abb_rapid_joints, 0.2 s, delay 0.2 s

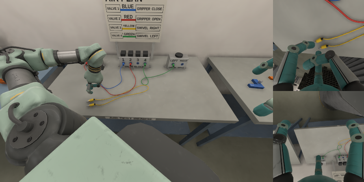R joints 123 31 -77 106 -106 139 122, 363 -120 385, 0 0 -100, 0 100 0, 142, tips 0 -82 147, 71 41 147, -71 41 147. L joints 102 90 -107 126 -144 133 -53, 252 499 83, -26 22 -94, 73 -59 -34, 28, tips 0 -28 102, 16 -10 146, -17 -9 147. Torso joints 310. Base. Head 36 49. Camera 86 48 541, 52 39 -76, 59 -80 0
T_ROB_R: MoveAbsJ [122.6,30.6,-76.6,106.0,-105.9,138.8,122.1], vmax, fine, tool0;
T_ROB_R: g_MoveTo 142.1;
T_ROB_R: Set_thumb [0.0,-81.8,146.7];
T_ROB_R: Set_index [70.7,40.8,146.7];
T_ROB_R: Set_middle [-70.7,40.8,146.7];
T_ROB_L: MoveAbsJ [101.7,90.3,-107.3,125.5,-144.0,133.3,-52.9], vmax, fine, tool0;
T_ROB_L: g_MoveTo 28.4;
T_ROB_L: Set_thumb [0.0,-28.4,102.3];
T_ROB_L: Set_index [16.3,-9.9,146.1];
T_ROB_L: Set_middle [-16.6,-9.5,146.6];
Set_torso [309.8];
Set_base [0.0,0.0,0.0];
Set_head [36.5,49.3];

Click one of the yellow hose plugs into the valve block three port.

T_ROB_R: MoveAbsJ [122.6,30.6,-76.7,106.0,-106.0,138.8,122.1], vmax, fine, tool0;
T_ROB_R: Set_index [70.7,40.7,146.8];
T_ROB_R: Set_middle [-70.7,40.7,146.8];
T_ROB_L: MoveAbsJ [98.6,92.7,-109.6,125.7,-140.7,126.3,-42.0], vmax, fine, tool0;
T_ROB_L: g_MoveTo 28.3;
T_ROB_L: Set_thumb [0.0,-28.3,101.8];
T_ROB_L: Set_index [16.2,-9.9,146.1];
T_ROB_L: Set_middle [-16.5,-9.3,146.5];
Set_base [0.1,0.1,0.0];
